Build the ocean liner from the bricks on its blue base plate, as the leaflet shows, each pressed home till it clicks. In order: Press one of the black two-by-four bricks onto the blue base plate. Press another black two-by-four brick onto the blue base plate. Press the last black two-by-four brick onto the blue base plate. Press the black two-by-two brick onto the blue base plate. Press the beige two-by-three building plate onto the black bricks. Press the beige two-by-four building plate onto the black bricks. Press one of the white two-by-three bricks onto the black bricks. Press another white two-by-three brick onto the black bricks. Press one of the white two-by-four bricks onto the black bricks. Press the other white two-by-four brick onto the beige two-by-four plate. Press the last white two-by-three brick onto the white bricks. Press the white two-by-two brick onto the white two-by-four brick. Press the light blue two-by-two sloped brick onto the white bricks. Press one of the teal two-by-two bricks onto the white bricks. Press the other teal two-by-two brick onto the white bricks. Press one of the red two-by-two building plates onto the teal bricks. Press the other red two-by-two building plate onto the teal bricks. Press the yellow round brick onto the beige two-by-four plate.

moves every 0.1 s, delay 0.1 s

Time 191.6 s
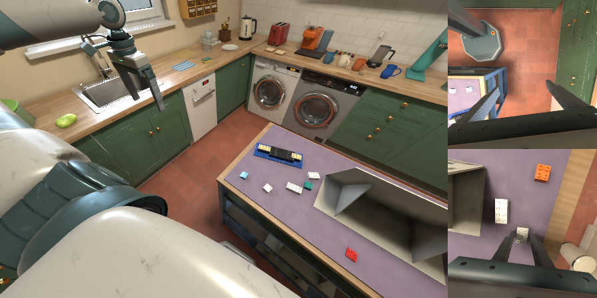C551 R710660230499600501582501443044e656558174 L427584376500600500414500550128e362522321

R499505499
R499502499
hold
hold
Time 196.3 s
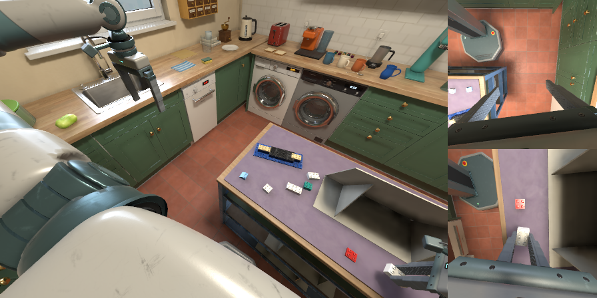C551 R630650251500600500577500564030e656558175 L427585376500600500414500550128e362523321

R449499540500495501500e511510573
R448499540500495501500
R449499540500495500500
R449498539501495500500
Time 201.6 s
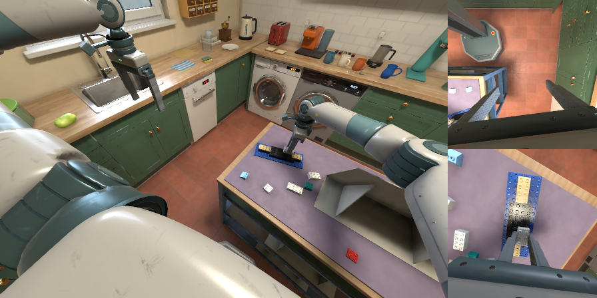C551 R585654375500600499535501594030e610570295 L427584375500600500414500550128e363522320

R501500499
hold
R501502499
R501503498
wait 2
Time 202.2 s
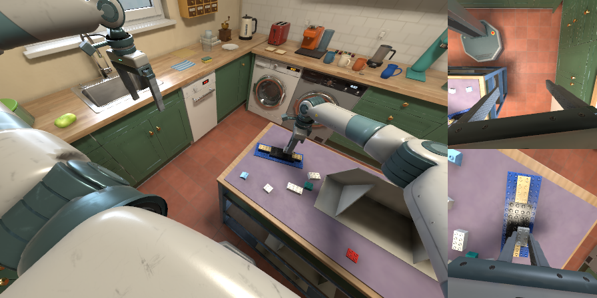C551 R585655375500600499535501594030e609570295 L427584375500600500414500550128e363522320

hold
R500501498
R500500498
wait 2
R500501497
hold
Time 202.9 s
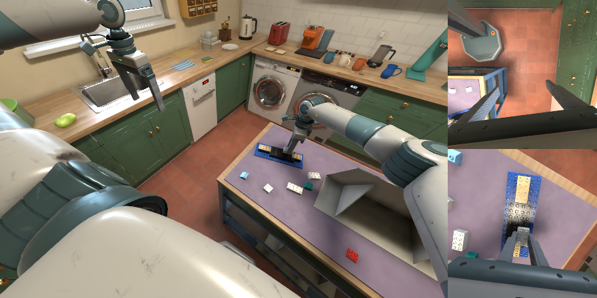C551 R585655375500600499535501594030e609570295 L427584375500600500414500550128e363522320

hold
R500500498
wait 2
R500503498
R500506498
R500509498
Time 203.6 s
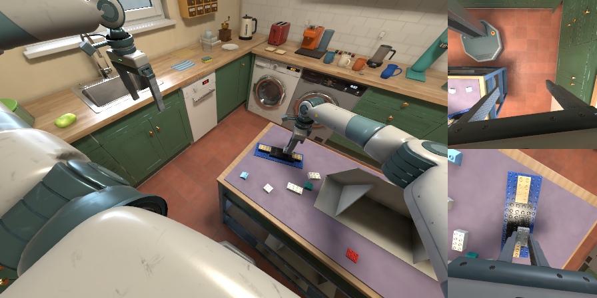C551 R585655375500600499535501594030e609570295 L427584375500600500414500550128e363522320

R500512498
R500514498
R500515498
hold
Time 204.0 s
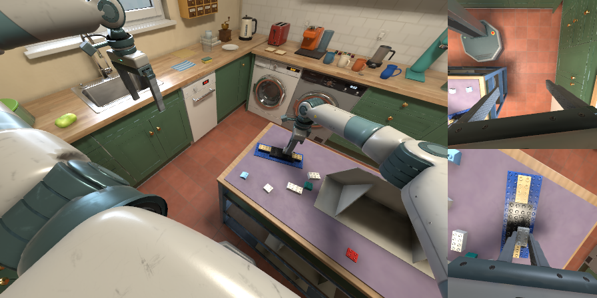C551 R585656376500600499535501594030e609571296 L427584376500600500414500550128e363522321

hold
hold
R500510498
R500506497
R500502497
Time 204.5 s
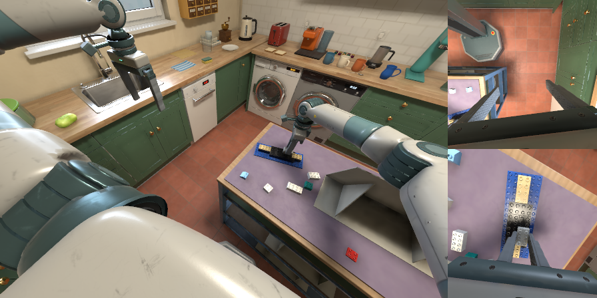C551 R585656376500600499535501594030e609571297 L427584376500600500414500550128e363522321

R501498497
R500497498
R500496498
hold
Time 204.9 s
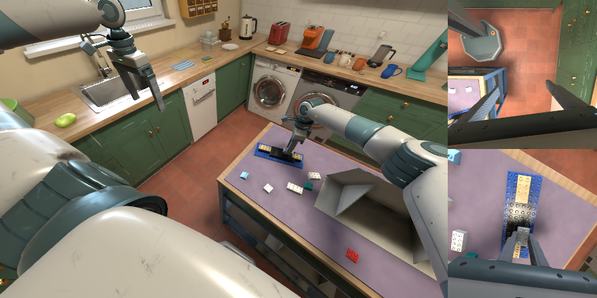C551 R585655375500600499535501594030e609570295 L427584375500600500414500550128e363522320

hold
hold
hold
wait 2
R500499498
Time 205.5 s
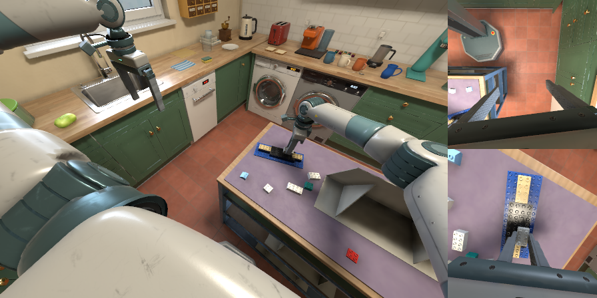C551 R585655375500600499535501594030e609570295 L427584375500600500414500550128e363522319

R500500499
R500501499
hold
hold
hold
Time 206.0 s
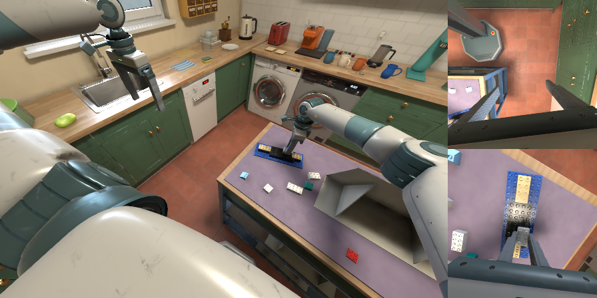C551 R585656375500600499535501594030e609570295 L427584375500600500414500550128e363522319

R501498498500500500515
R501498498500500500512
hold
hold
hold
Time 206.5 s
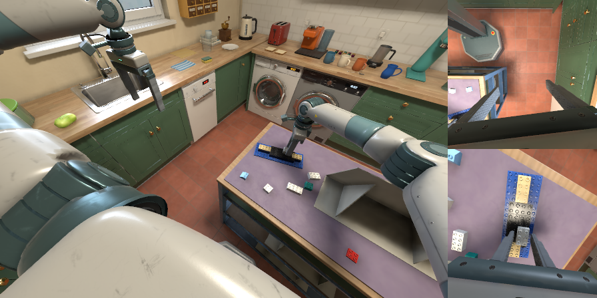C551 R585655375500600499535501594045e609570295 L427584375500600500414500550128e363522320

R500497498
R500492498
R501479498
R501469498
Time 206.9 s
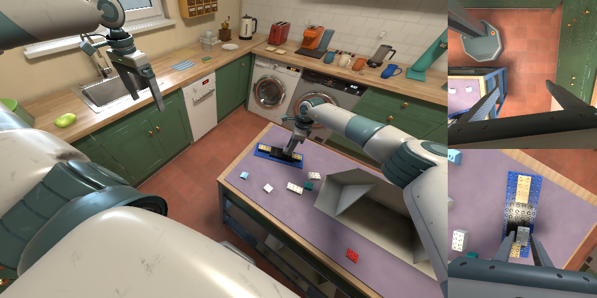C551 R585655375500600499535501594042e609570295 L427584375500600500414500550128e363522320

R501472498
R501484497
hold
hold
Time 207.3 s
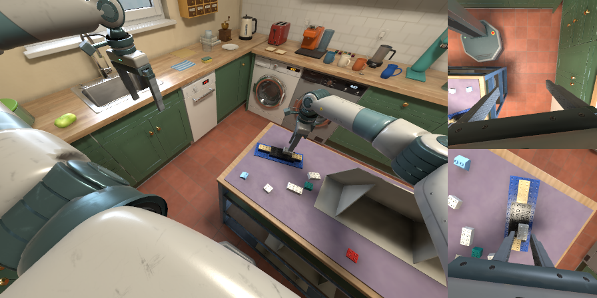C551 R585646375500600499535501594042e611565295 L427584375500600500414500550128e363522320

hold
hold
hold
R501499498 B500499501
R503499498500501500500 B499497504
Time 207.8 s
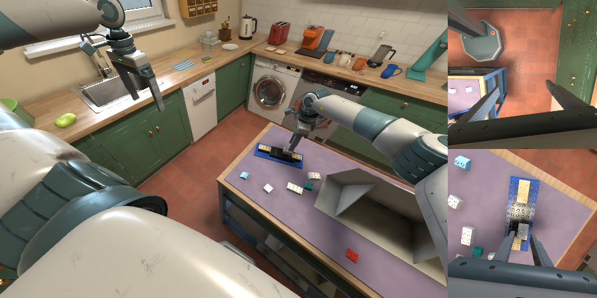C551 R585646375500600499535501594042e611565295 L427584375500600500414500550128e363522320

R505499498500502500500 B498495507
R507499498 B498493509
R508498497500503500500 B497491511
R509499497500503500500 B496489514
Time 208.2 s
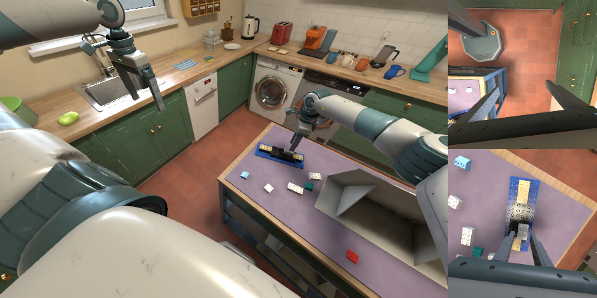C551 R587646374500600499536501593042e612565294 L427584375500600500414500550128e363522319

R511499497500504500500 B496488516
R512498496501504500500 B496487518
R513499497501505500500 B496486519
R514499496500505500500 B495484520
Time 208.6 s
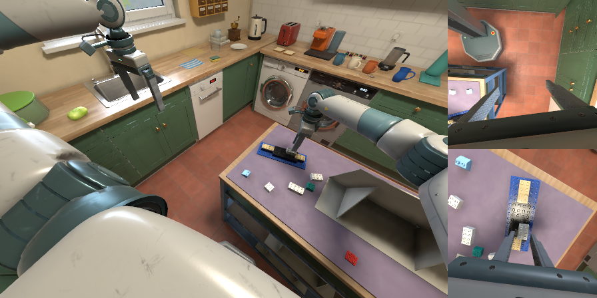C551 R590646374500600499540501592042e613565293 L427584375500600500414500550128e363522320

R515499496500505500500 B495484520
R515499495500505500500 B495484521
R515499495500505500500 B495484521
R513499496500505500500 B495484521
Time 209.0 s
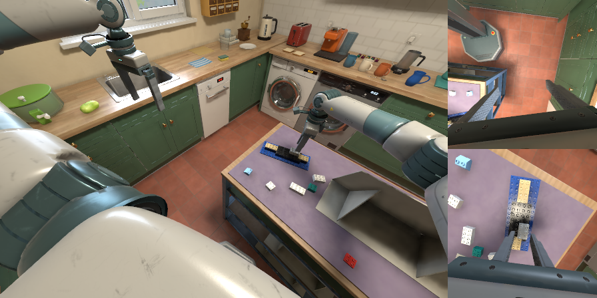C551 R595646373500600499545501589042e616565292 L427584375500600500414500550128e363522320

R514499495500505500500 B495485520
R513499495500505500500 B495486518
R512499495500504500500 B496487517
R511499496500503500500 B497489515
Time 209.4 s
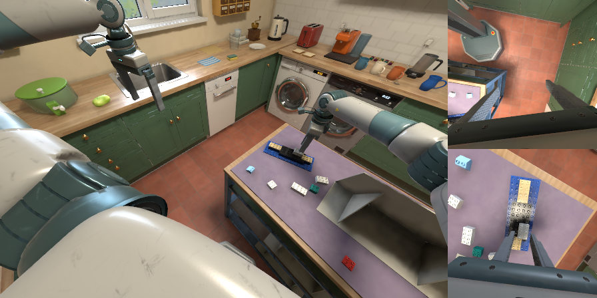C551 R599646372499600499551501586042e618565290 L427584375500600500414500550128e363522320

R509499496500503500500 B497490513
R508499497 B497492510
R505499496501502500500 B498494508
R504499497 B499496505
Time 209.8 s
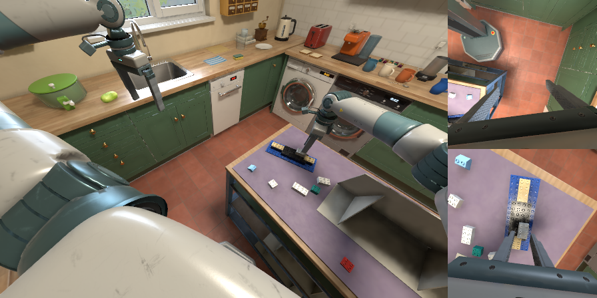C551 R602646371499600499554502584042e619565289 L427584375500600500414500550128e362522320

R502499498
R501499499500501500500
hold
R500499499
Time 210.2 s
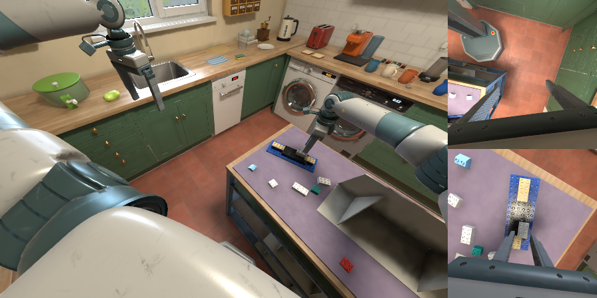C551 R603646371499600499555501584042e620565289 L427584375500600500414500550128e362522320

hold
hold
R500499498
Re496491504
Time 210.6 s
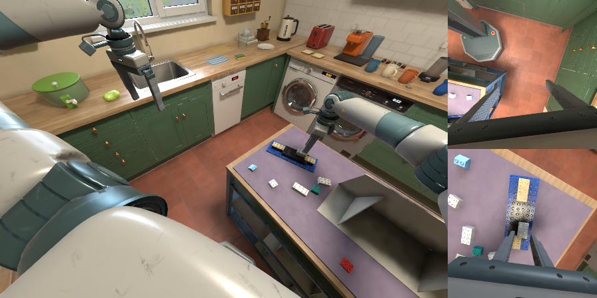C551 R604646371499600499555501583042e620565288 L427584375500600500414500550128e363522320

Re496483505
Re495477507
Re494478507
Re493479507
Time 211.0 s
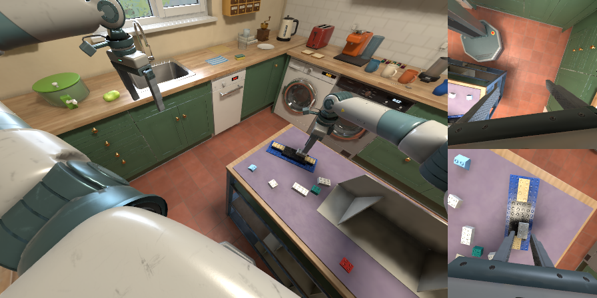C551 R603647371500600499555501583042e620560289 L427584375500600500414500550128e362522320

Re492479507
Re492483506
hold
hold
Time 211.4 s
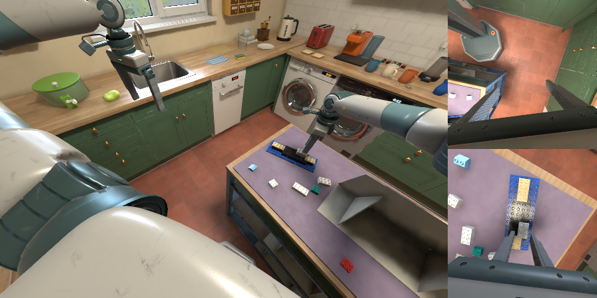C551 R603646371500600499555501583042e618552291 L427584375500600500414500550128e363522320

hold
hold
hold
R510498492500499500518
R521497485500497500500
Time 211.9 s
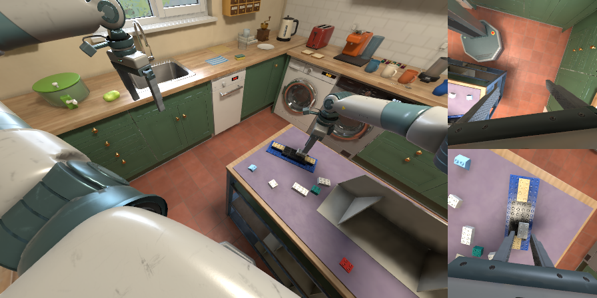C551 R603647371499600499555501583042e618552291 L427585375500600500414500550128e362523320

R536495475501495500500
R544495468501494500500
R550496462500494500500
R550498460500493500500
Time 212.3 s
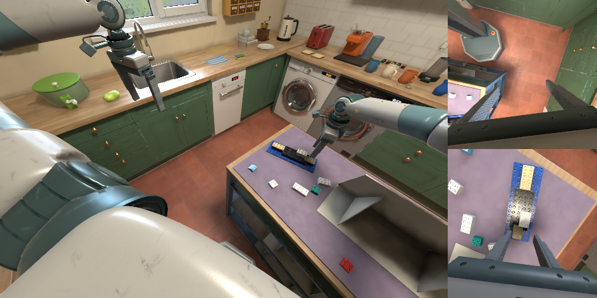C551 R613646365500600500551500586060e626550284 L427585375500600500414500550128e363523319

R550501460500493500500e531497466
R549502460500493500500
R550502460500493500500
R550501459499493500500
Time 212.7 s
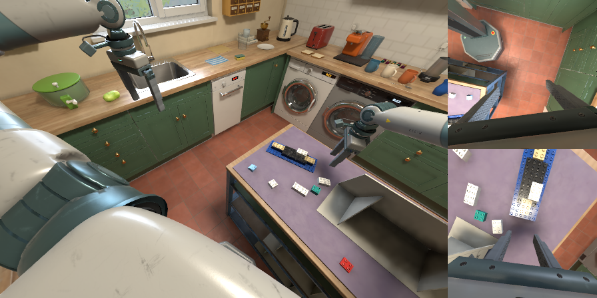C551 R630646352500600500544500590060e638548272 L427584375500600500414500550128e362523320

R550502459500493500500
R549502459500494500500
R547502457500495500500
R545501456499496500500e518500464
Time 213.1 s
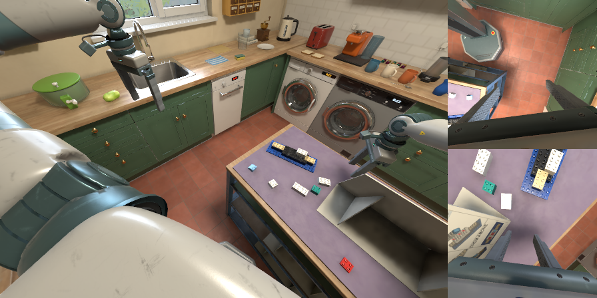C551 R647647339500600500537500593060e647548258 L427584375500600500414500550128e362522320

R543500453499497500500
R542499452500497500500
R542500452500498500500
R542499452500498500500
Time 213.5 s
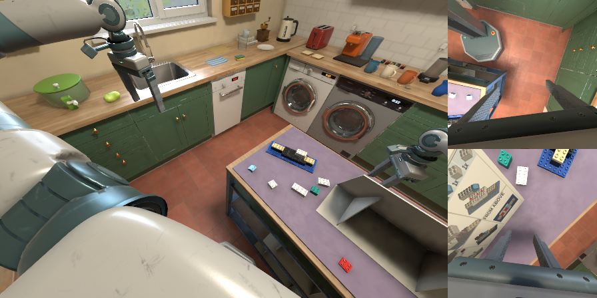C551 R662649324500600500532500595060e654550245 L427586375500600500414500550128e362523320

R542498453500498500500
R542499452500497500500e509500465
R542499453500497500500
R543499454500496500500
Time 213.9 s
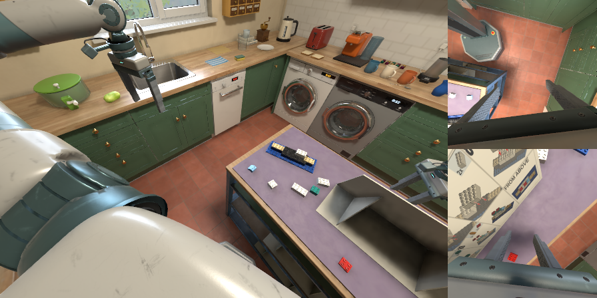C551 R676648308499600500530500595060e658550230 L427586376500600500414500550128e362523320

R544500455500495500500
R545501456499494500500
R545500456499494499500
R545499457500494499500
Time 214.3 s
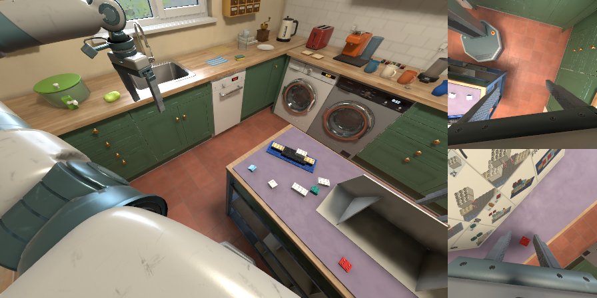C551 R691648293499600500524500597060e660551220 L427585376500600500414500550128e362523320

R546499456500494499500
R546501457500495500500
R547506459
R546511464
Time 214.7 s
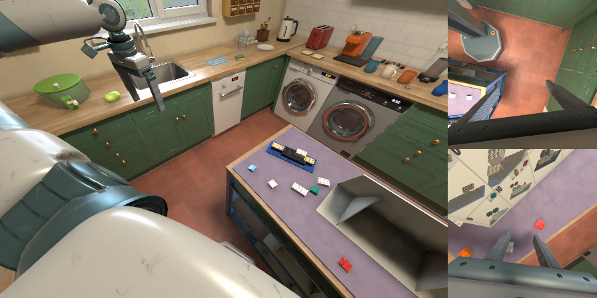C551 R707649279499600500517500598060e661553213 L427585376500600500414500550128e362523321

R539512471
R530509479
R517504487
hold
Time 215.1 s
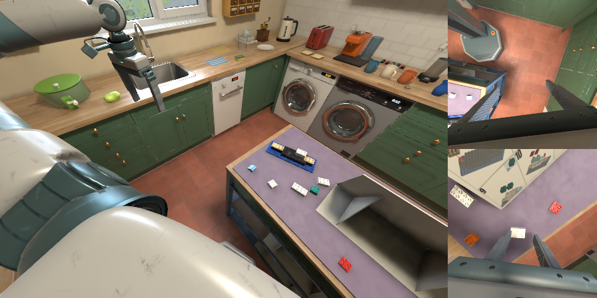C551 R721652268499600500516500599060e660559215 L427585376500600500414500550128e362523321

R501499498
hold
hold
hold
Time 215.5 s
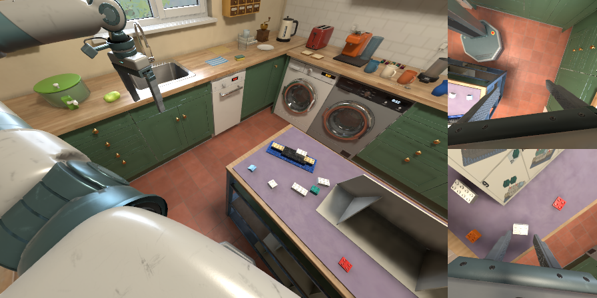C551 R723653267499600500516500599060e660559216 L427585376500600500414500550128e362523321

hold
hold
R498499500
R498499501
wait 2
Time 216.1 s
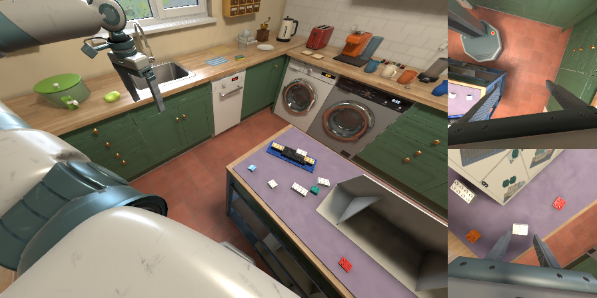C551 R723653267499600500517500599060e660559216 L427585376500600500414500550128e362523321

hold
R494504495500496499500
R490509492500493499500
R490515491
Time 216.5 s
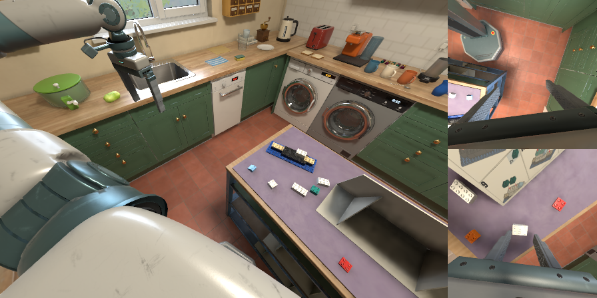C551 R722654267500600500514500599060e660559216 L427586376500600500414500550128e362523320

R494517494
R497517497501499500500
R499514499
R499509499
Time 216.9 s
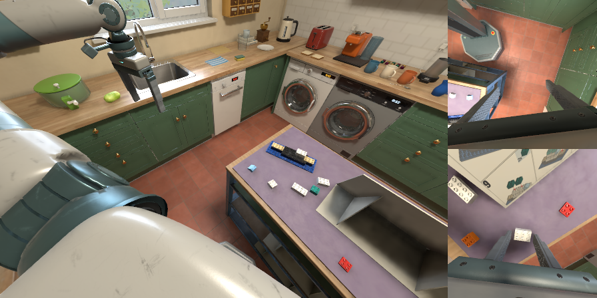C551 R720660265500600500510500599060e660561213 L427585376500600500414500550128e362523321

R499505499
hold
hold
hold
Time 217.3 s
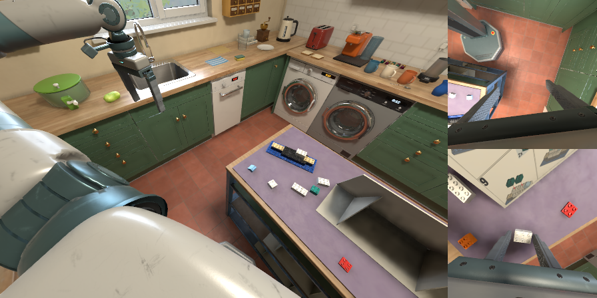C551 R720662265500600500510500599060e660563213 L427585376500600500414500550128e362523321

hold
R500501500
R500502500
R500503500
R501503500
hold
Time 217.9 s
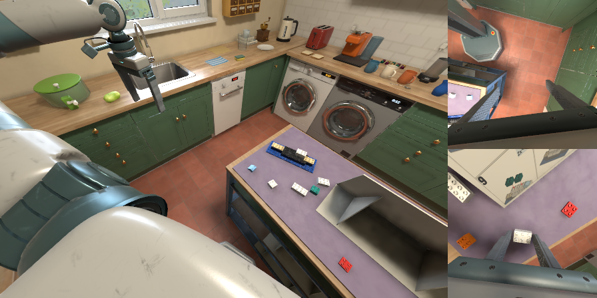C551 R721662265500600500510500599060e660563214 L427585376500600500414500550128e362523321

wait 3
R499499499500500500460
R499499499500500500460
R499499499500500500460
hold
hold
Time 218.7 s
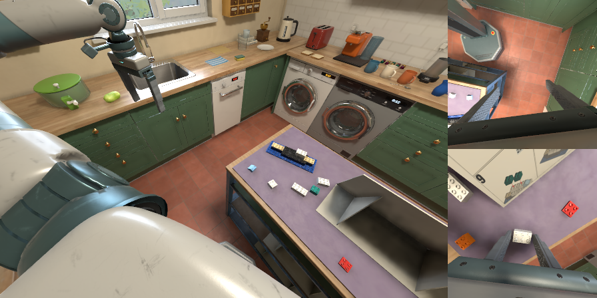C551 R721663265500600500510500599060e660564215 L427585376500600500414500550128e362523321

R499498499500500500460
R499498499500500500490
R499499499500500500490
R499499499500500500490
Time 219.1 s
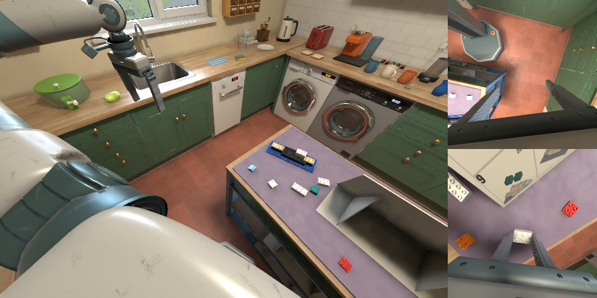C551 R721663265500600500510500599046e660564214 L427585376500600500414500550128e362523321

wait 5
R499487500
R498475501
R489466509500503500500
R479466518500506500500
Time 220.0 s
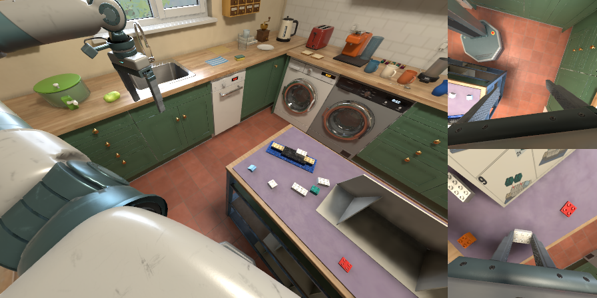C551 R721660266500600500510500599046e660562213 L427585376500600500414500550128e362523320

R466472529500510501500
R459477535500512501500
R453483540500514501500e500484509
R451486541500516501500
